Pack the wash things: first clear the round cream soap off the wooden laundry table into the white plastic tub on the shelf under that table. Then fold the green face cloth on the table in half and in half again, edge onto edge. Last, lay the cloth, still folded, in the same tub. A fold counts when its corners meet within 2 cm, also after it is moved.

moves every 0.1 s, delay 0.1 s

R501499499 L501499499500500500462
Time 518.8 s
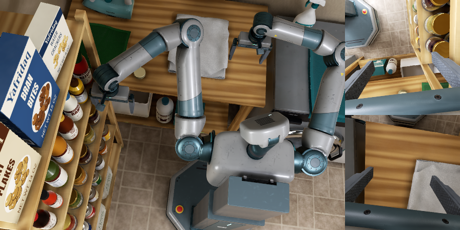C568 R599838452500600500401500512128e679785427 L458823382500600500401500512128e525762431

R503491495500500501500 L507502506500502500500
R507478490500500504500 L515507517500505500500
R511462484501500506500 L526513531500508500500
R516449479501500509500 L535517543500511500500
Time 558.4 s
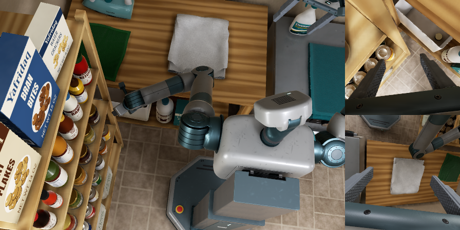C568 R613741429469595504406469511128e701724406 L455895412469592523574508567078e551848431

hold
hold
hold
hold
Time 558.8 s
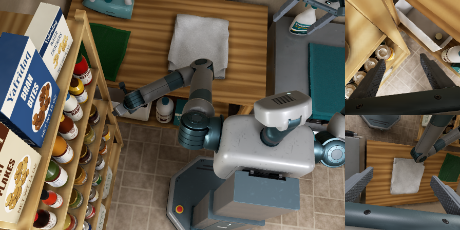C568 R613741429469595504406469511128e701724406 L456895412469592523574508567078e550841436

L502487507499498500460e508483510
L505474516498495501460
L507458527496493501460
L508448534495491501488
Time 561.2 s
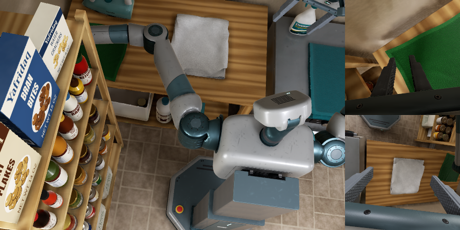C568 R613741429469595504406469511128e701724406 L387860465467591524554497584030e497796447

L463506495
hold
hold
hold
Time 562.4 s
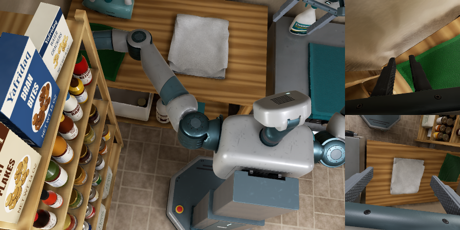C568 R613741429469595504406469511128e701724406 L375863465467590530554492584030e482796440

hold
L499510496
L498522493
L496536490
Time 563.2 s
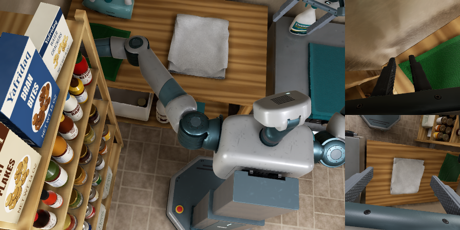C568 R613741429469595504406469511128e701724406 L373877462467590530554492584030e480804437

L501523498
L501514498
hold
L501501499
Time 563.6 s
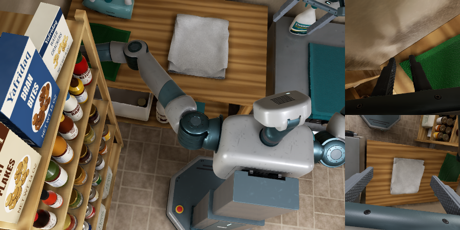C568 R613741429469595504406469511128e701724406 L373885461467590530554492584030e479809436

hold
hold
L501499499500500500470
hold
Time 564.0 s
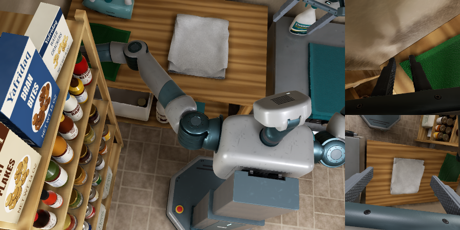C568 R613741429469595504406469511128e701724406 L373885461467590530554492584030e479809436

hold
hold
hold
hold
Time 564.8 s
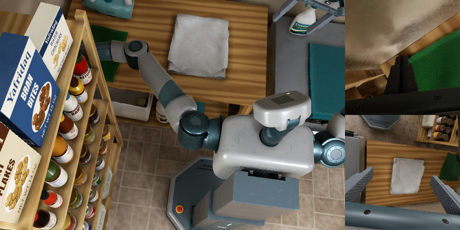C568 R613741429469595504406469511128e701724406 L374883461468591527556496583002e479809436

L513479497487519500500
L515480497487521499500
L517481497487522499500
L520481496487522498500
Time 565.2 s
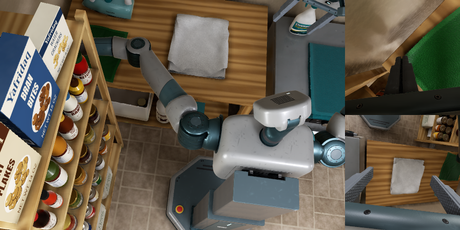C568 R613741429469595504406469511128e701724406 L377877461472594520572507570002e481806437

L522481496487523498500
L525482496487523498500
L527483496488523497500
L529484495488523497500
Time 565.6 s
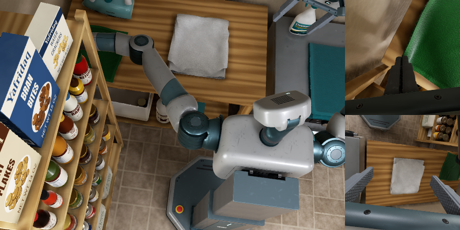C568 R613741429469595504406469511128e701724406 L384871460477597513587514548002e483804439

L531485495489523496500
L532486495489523496500
L534487495489523495500
L536488495490523495500
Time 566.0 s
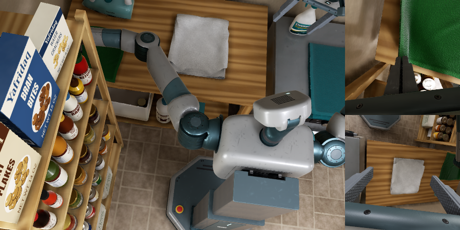C568 R613741429469595504406469511128e701724406 L393867458482598506596516523002e489803442

L537489494491523494500
L538491494492524494500
L538492494492524494500
L539494495492524494500
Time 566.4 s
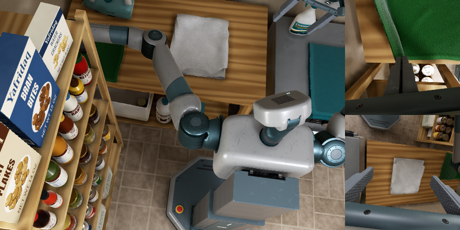C568 R613741429469595504406469511128e701724406 L405864456488599499599512496002e496803445

L539496495493524494500
L539498494494524494500e526509507
L538500494495525494500
L538502494496525495500
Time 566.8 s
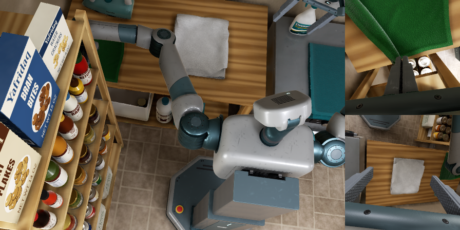C568 R613741429469595504406469511128e701724406 L417863454493600494595505470002e504804448

L536504494497525495500
L535505495497525495500
L533507495498525495500
L531509495498526495500
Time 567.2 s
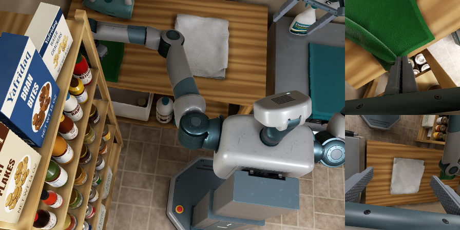C568 R613741429469595504406469511128e701724406 L428865452496600492583499445002e513808449

L529511495499526496500
L527512496500526496500
L524513496501525497500
L522515497502524497500
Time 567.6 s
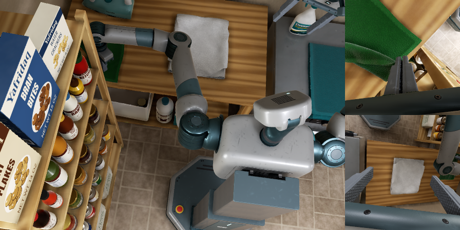C568 R613741429469595504406469511128e701724406 L437869451498600492564495423002e521811449

L520519496505520498500
L519521497507514498500
L513517497507508499500
hold
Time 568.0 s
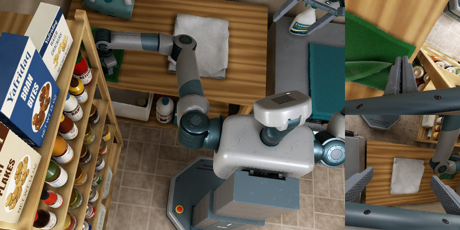C568 R613741429469595504406469511128e701724406 L443875450500600497547498412002e527815449

L504503498
hold
L501499499
hold
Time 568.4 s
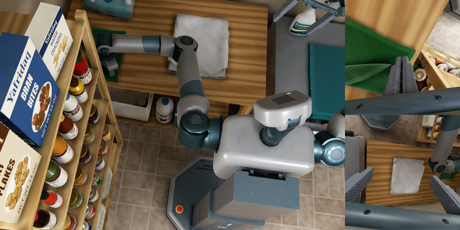C568 R613741429469595504406469511128e701724406 L444877450500600500545500411002e528817448

L502500498
L510505495
L519512492
L521517492
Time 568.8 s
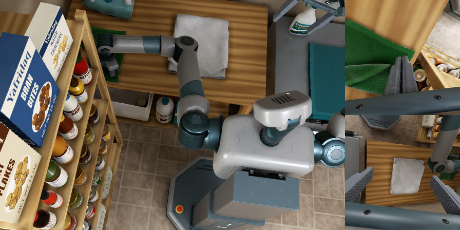C568 R613741429469595504406469511128e701724406 L445878449500600500545500411002e529817448

L519519493
L512514495
hold
hold
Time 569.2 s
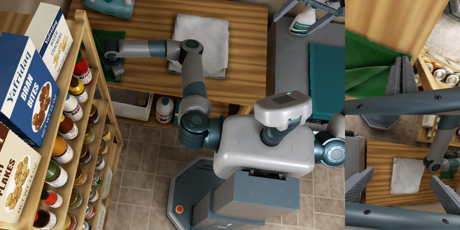C568 R613741429469595504406469511128e701724406 L451883447500600500545500411002e535821447

hold
hold
hold
L500499499500500500538
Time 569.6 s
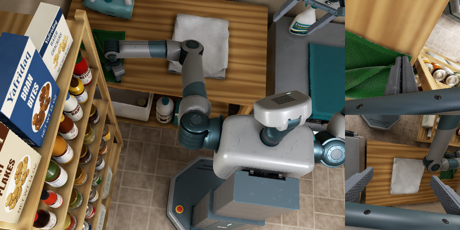C568 R613741429469595504406469511128e701724406 L451884447500600500545500411002e535822447

hold
hold
hold
hold
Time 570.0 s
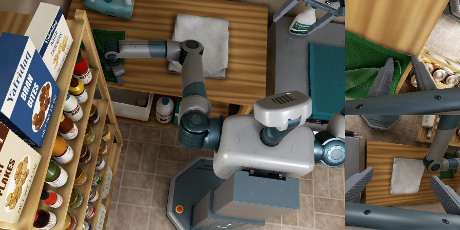C568 R613741429469595504406469511128e701724406 L451884447500600500545500411040e535822447

hold
L501493499
L501483499
L499470501501499500500
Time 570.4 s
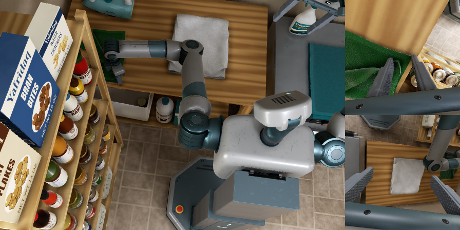C568 R613741429469595504406469511128e701724406 L451883447500600500545500411040e535822447

L496458503501497500500
L489458510503492498500
L479467518504486497500
L471479526506481495500
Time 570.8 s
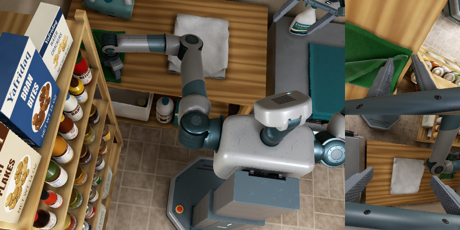C568 R613741429469595504406469511128e701724406 L449871449501600501549501413040e533815449

L466489530507478495500
L464493532508476494500
L464495533508476495500
L464495533508476495500
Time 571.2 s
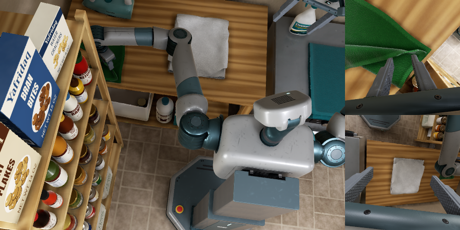C568 R613741429469595504406469511128e701724406 L439868459506599509569502427040e521807451

L464495533508476495500
L463495533508475495500
L463495533508475495500
L462495533508476495500
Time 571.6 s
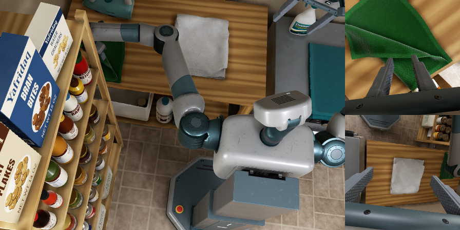C568 R613741429469595504406469511128e701724406 L427867470509598518586502448040e508800449

L463495533509476495500
L463494533509476495500
L463494533509475495500
L462494533508475495500
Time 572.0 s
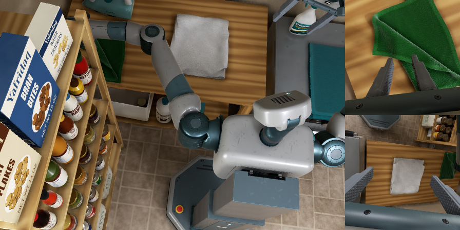C568 R613741429469595504406469511128e701724406 L416866481509596528596499472040e494795446

L462494534508475495500
L464495532508477496500
L468495528507480496500
L477496520506485497500
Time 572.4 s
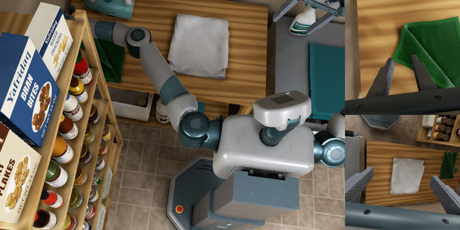C568 R613741429469595504406469511128e701724406 L404865492507593537600494498040e481793440

L486496512
L494497505503495500500
L499498501
hold
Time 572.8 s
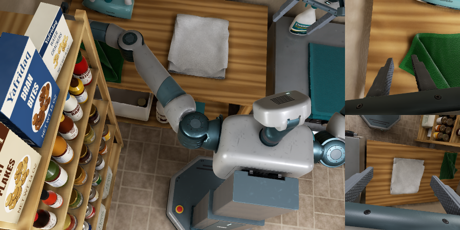C568 R613741429469595504406469511128e702724406 L400864497505591541599491508040e474793436

hold
hold
L500510498498498500490
L500523497496496500500
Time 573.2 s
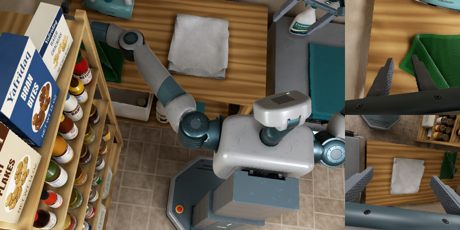C568 R613741429469595504406469511128e701724406 L400864497504591542599491509038e475793436

L500535496495493499500
L500541496495493499500
L500540496496494499500
L500535497
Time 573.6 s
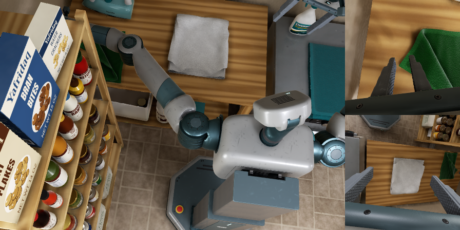C568 R613741429469595504406469511128e701724406 L399875496502593537598491516030e474798435

L501527498
L501521498
hold
hold
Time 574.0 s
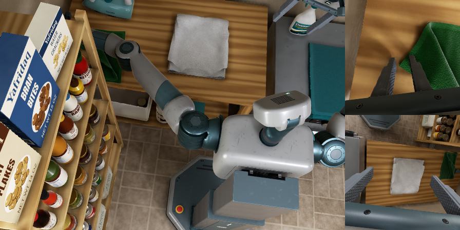C568 R613741429469595504406469511128e701724406 L399885496502594535598491518030e471804432

hold
hold
hold
L501500499500500500470
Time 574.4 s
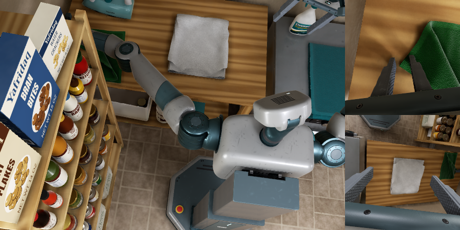C568 R613741429469595504406469511128e702724406 L399885496502593535598491518030e471805431

hold
hold
L501500498
hold
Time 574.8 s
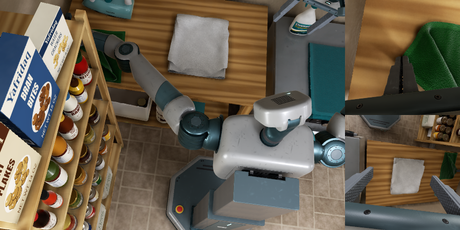C568 R613741429469595504406469511128e701724406 L399885496502593536598491518003e470805431

hold
hold
hold
L503489499499499501500
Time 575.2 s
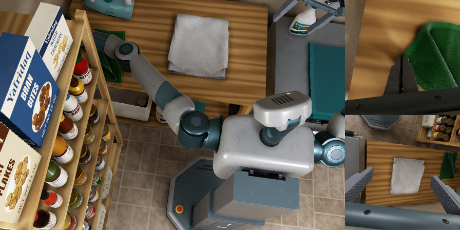C568 R613741429469595504406469511128e701724406 L399885496502593536598491518003e470805431

L505478500498498500500
L512464503496494500500
L520455506494490499500
L530453510493487499500
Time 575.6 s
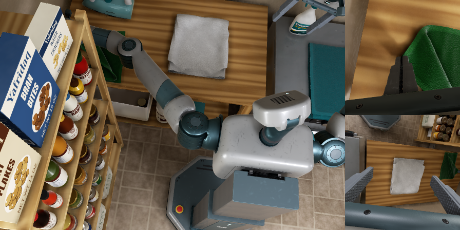C568 R613741429469595504406469511128e701724406 L400879497501594533597491522003e473802434

L537456514492486498500
L542464517492486498500
L546471518492486498500
L550480520492486498500
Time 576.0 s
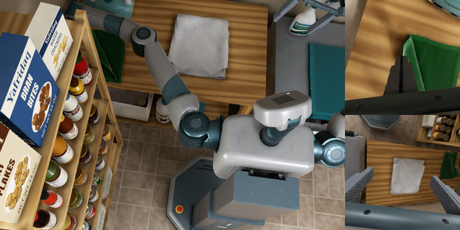C568 R613741429469595504406469511128e702724406 L412866501498597525593492537003e486794442

L553488520492486498500
L554498521492486498500
L553506521492486498500
L551516520492486498500
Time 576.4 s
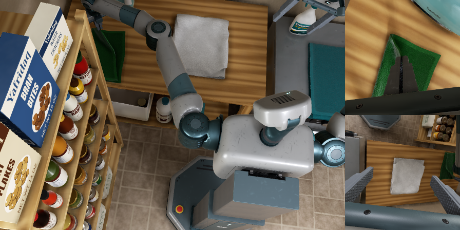C568 R613741429469595504406469511128e701724406 L428863507496599516586495551003e500792448

L548525519492486498500
L543534516492485497500
L536538513493486498500
L525529508495489498500
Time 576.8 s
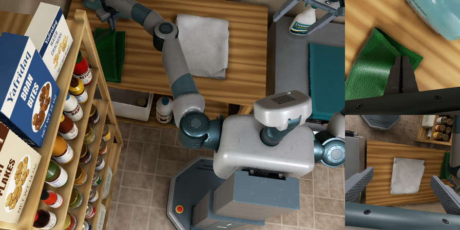C568 R613741429469595504406469511128e701724406 L443872513497600506577499564003e507796450

L514517504
hold
hold
hold
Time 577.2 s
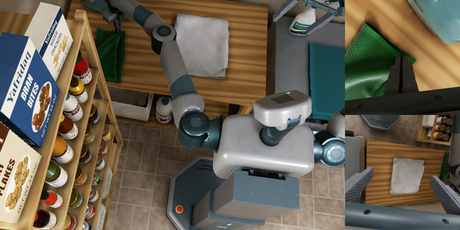C568 R613741429469595504406469511128e701724406 L448878515497600503572500570003e505800449

hold
L508504499
L513511501
L516515501
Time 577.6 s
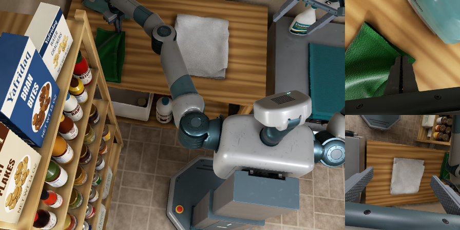C568 R613741429469595504406469511128e701724406 L449879515498600503572500570003e506800449

L513516501
L509511500
hold
hold
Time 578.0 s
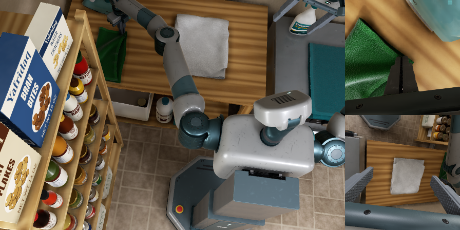C568 R613741429469595504406469511128e701724406 L452884516497600503572500570003e509803449

hold
hold
hold
L501498498
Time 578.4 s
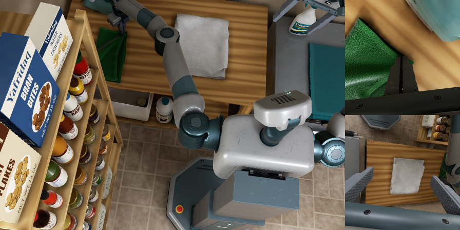C568 R613741429469595504406469511128e701724406 L452884516498600503572500570003e509803449

L501498498500500500540
L501498498500500500540
L501498498500500500540
L501498498500500500514
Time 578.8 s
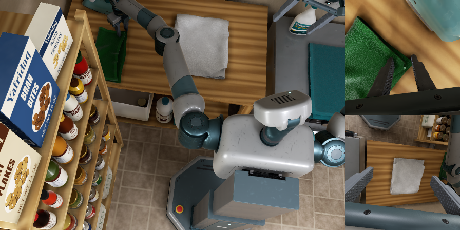C568 R613741429469595504406469511128e701724406 L452884516498600503572500570048e509803449

hold
hold
L501493498
L501483498
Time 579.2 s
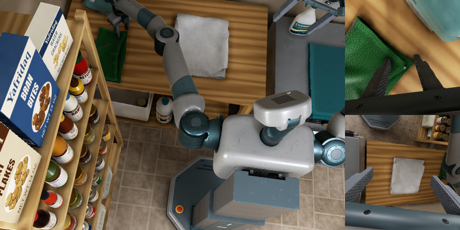C568 R613741429469595504406469511128e701724406 L452884516498600503572500570052e509803449

L501470497
L501459494500502501500
L501458483500506500500
L500466468500513500500
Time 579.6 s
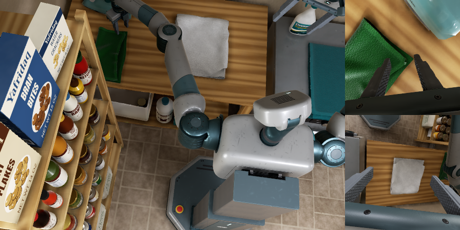C568 R613741429469595504406469511128e701724406 L452875515497600503572500569052e511799450

L500478453499519500500e534496508
L500488445499522500500
L500493441498524500500
L499496440498524500500
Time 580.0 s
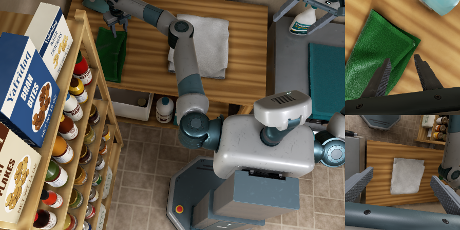C568 R613741429469595504406469511128e701724406 L451868501498600503584500554052e522796452

L499497439498525500500
L498497439498525499500
L498497439497525499500
L498497440497525499500
